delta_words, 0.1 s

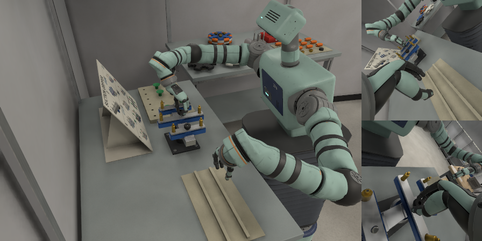R -19 613 917, -4 100 5, 69 7 -72, 19, tips 13 24 105, 17 56 106, 3 55 105. L 110 611 584, -1 100 0, 31 0 -95, 36, tips 13 -15 104, 18 -64 105, 3 -63 105. Base. Camera 750, -2 58 81, 100 3 0

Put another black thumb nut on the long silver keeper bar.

R down 2 close 14t500510498i500495499m500496499 L right 0 open 1t500500500
